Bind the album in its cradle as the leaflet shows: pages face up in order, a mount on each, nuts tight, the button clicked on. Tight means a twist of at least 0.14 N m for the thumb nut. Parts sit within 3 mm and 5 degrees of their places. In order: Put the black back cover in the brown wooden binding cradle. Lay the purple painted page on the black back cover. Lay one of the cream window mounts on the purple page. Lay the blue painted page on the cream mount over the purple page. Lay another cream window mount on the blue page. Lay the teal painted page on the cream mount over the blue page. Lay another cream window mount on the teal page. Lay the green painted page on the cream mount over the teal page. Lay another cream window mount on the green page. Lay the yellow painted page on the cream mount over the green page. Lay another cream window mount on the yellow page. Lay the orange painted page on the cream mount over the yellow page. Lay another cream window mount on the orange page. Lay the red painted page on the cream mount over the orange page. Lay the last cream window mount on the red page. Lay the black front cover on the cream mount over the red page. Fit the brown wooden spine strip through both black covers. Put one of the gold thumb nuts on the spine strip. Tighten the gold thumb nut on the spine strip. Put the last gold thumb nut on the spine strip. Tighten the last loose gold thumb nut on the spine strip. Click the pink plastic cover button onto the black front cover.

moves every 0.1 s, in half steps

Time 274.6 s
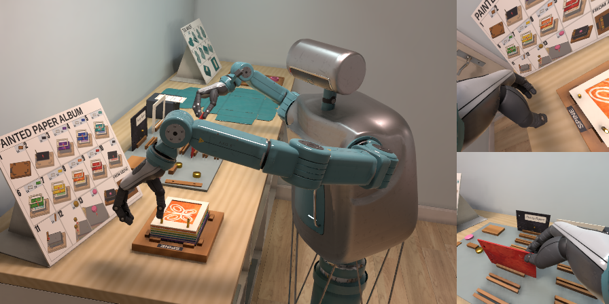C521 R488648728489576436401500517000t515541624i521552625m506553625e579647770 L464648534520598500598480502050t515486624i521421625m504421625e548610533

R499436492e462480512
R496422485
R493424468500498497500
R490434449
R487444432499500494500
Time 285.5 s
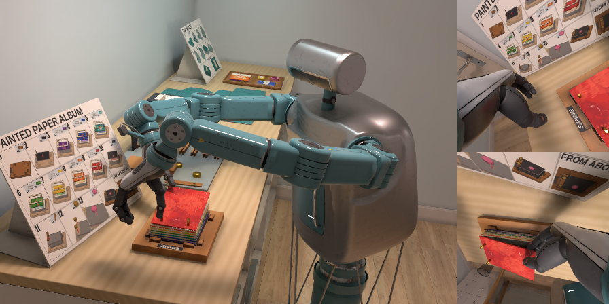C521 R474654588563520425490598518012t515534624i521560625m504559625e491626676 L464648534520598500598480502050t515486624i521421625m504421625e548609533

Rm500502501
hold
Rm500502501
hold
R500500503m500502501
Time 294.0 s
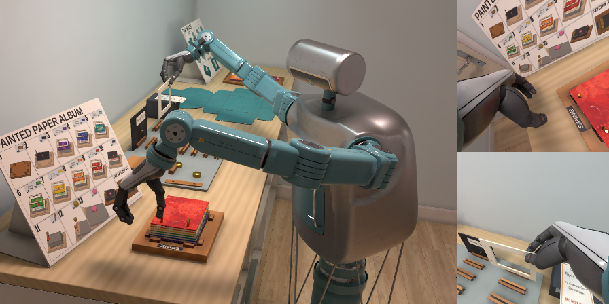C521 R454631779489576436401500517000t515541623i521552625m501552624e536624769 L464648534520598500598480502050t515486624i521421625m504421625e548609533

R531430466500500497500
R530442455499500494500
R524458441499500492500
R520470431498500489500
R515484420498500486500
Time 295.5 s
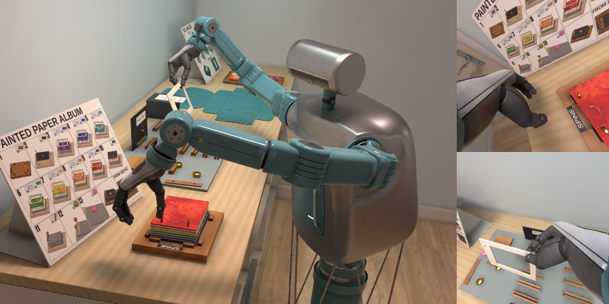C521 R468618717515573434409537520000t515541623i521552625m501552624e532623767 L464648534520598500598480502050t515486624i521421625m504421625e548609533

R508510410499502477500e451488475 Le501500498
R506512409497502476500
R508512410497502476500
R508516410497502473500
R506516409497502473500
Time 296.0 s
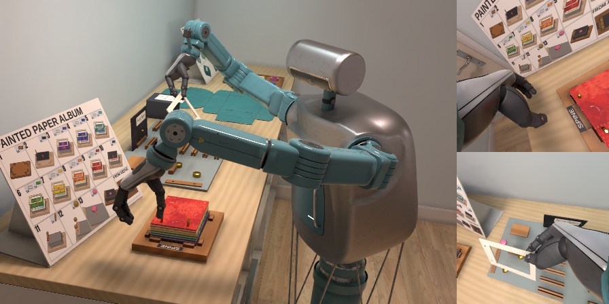C521 R471621690532566432422559521000t515541623i521552625m501552624e518620759 L464648534520598500598480502050t515486624i521421625m504421625e548609533

R506516409496502475500
R506516409496502475500
R506518409497502473500
R504518407499502474500
R503518409497504476500
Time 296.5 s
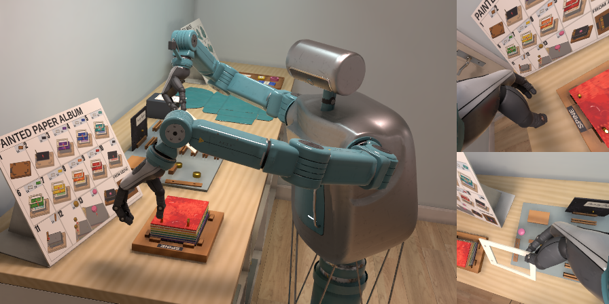C521 R473625668544557430437575521000t515541623i521552625m501552624e504619745 L464648534520598500598480502050t515486624i521421625m504421625e548609533

R505518410497504476500e460496442
R505520410497502476500
R505522410497502476500
R503524409496502478500
R500522410498504479500t503534481i498475486m504487493
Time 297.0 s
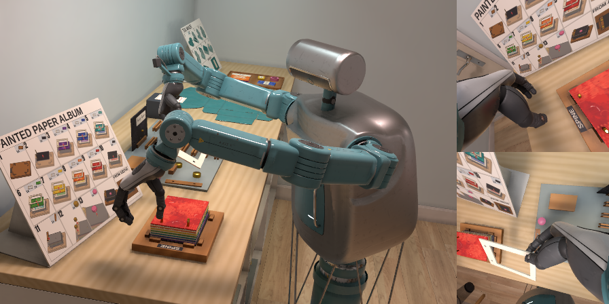C521 R474631641554543428457588520000t515541623i521552625m501552624e494619728 L464648534520598500598480502050t515486624i521421625m504421625e548609533

R500522410498504479500
R501524412498502479500e478506431
R499526411497502480500
R498524410497502480500
R499524411498504479500
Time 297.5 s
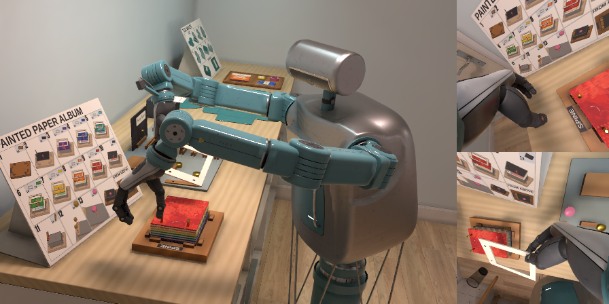C521 R475637617560530426476595520000t514541623i521552625m501552624e488622708 L464648534520598500598480502050t515486624i521421625m504421625e548609533

R499524411497504480500
R498524410497502483500
R496526412499502484500
R496526419499502487500
R495524431499502492500
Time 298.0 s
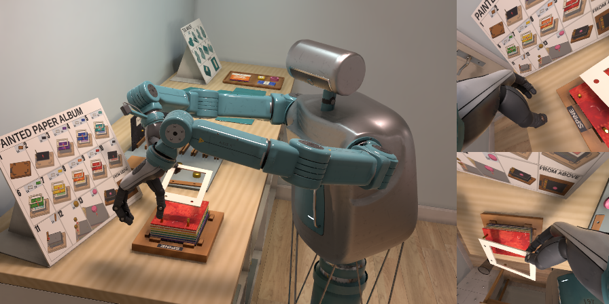C521 R474643594563520425491598519000t514541623i521552625m501552624e489625683 L464648534520598500598480502050t515486624i521421625m504421625e548609533

R495518448
R497512466500502497500
R498506482
hold
hold
hold
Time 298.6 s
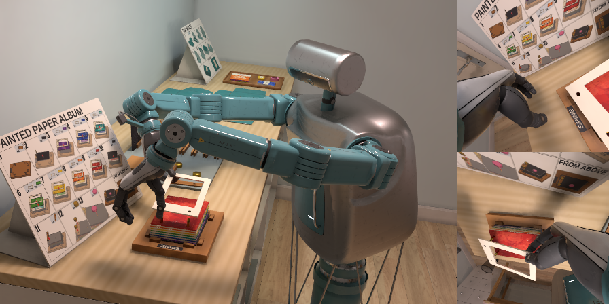C521 R474646587563519425493598518000t514541623i521552625m501552624e491625673 L464648534520598500598480502050t515486624i521421625m504421625e548609533

R500504500
R500512500497502500500t502534481m504486492
R500520503496502499500
R500522503494500498500e496514517
R502518501
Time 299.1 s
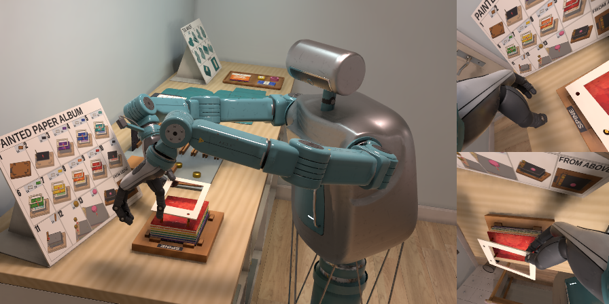C521 R474649587562516424494599516000t514541623i521552625m503552624e491628676 L464648534520598500598480502050t515486624i521421625m504421625e548609533

R500512500m502487493
hold
R500502500m501488493
Rt503534481i498477487m496491496
hold
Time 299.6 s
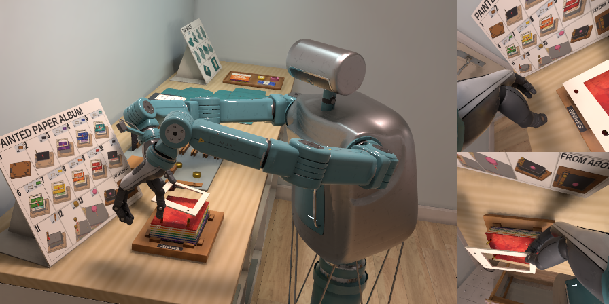C521 R474651587563516424494599515000t512541623i521550624m508554625e491629676 L464648534520598500598480502050t515486624i521421625m504421625e548609533

Rt505534481m497488493
R500500500501500498500m500484491
R500500500502500497500
R500500500505498496500t507534481
R499500502507498493500
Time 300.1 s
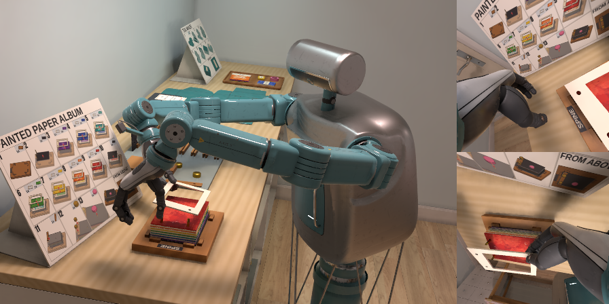C521 R474651588563516424495598517000t511541623i521550624m504554625e491628674 L464648534520598500598480502050t515486624i521421625m504421625e548609533

R502500501510498493500
R502500501509498494500
R502498501505498496500
R502498501504498498500t508534481
hold
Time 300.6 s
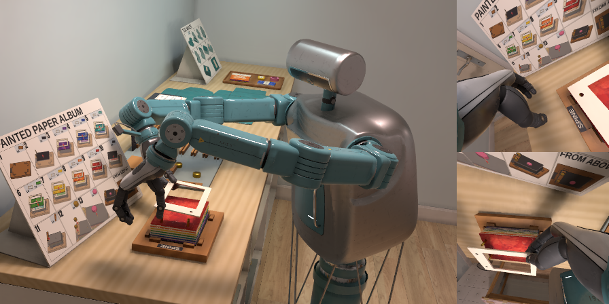C521 R474651588565518427500597524000t512541623i521550624m504554625e493626669 L464648534520598500598480502050t515486624i521421625m504421625e548609533

hold
hold
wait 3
Rt509534481i499478488m502484491
hold
hold
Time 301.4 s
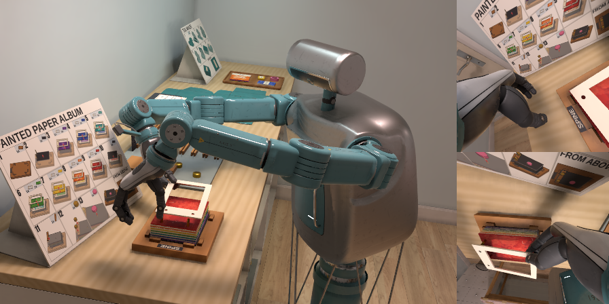C521 R474651588566518427500597524000t513541623i520551625m502552625e493626669 L464648534520598500598480502050t515486624i521421625m504421625e548609533

hold
hold
hold
Rt508532483i499478488
Rt507528486i500481490m503488493
Rt506526488i499483491
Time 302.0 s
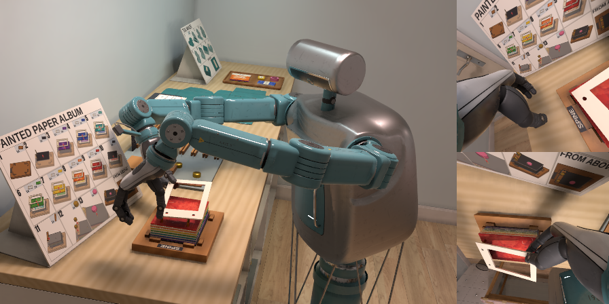C521 R474651588566518427500597524000t514540623i520551625m501552624e493626669 L464648534520598500598480502050t515486624i521421625m504421625e548609533

Rt506524489i499484492m504489494
Rt505522490i499485493m504490494
Rt504522491m503491495
Rt503521491i497486493m500492496
Rt503520492m499493496
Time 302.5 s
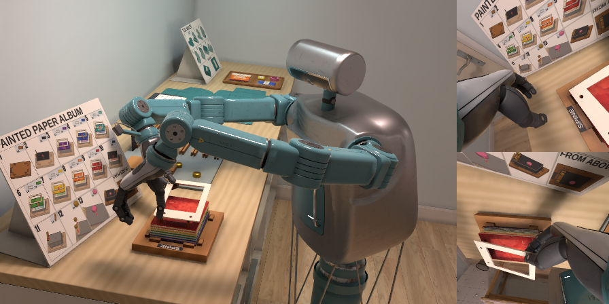C521 R474651588566518427500597524000t515540624i521552625m505552625e493626669 L464648534520598500598480502050t515486624i521421625m504421625e548609533

Ri498487494
Ri503489496
Rt505520492i503490496
Rt504519492i502489495
Ri499487494m501492496
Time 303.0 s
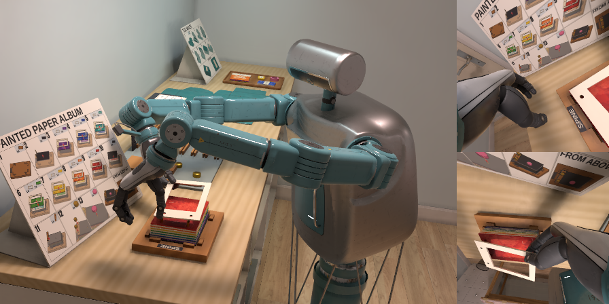C521 R474651588566518427500597524000t515540624i521552625m504553625e493626669 L464648534520598500598480502050t515486624i521421625m504421625e548609533

hold
hold
hold
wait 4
R498500499
R498500499500502503500
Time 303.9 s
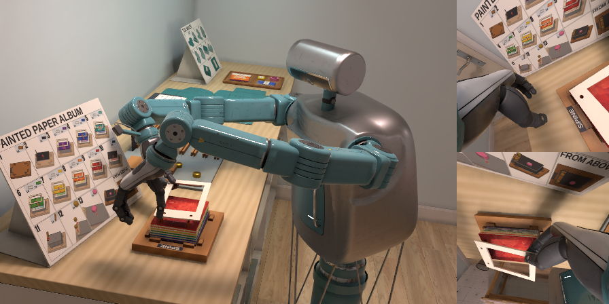C521 R474651588566518427500597524000t515540624i519552625m505553625e493626668 L464648534520598500598480502050t515486624i521421625m504421625e548609533

hold
R500500500499502504500
hold
R500500500500500503500
hold
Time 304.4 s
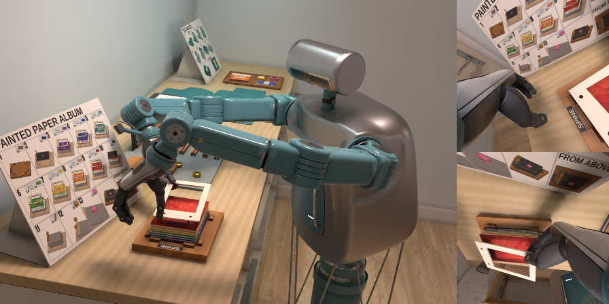C521 R474651588564520426497597524000t515540624i519552625m505552625e493626670 L464648534520598500598480502050t515486624i521421625m504421625e548609533

R500500500
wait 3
R498498499t502518493i500488495
R498496499
R498494499
hold
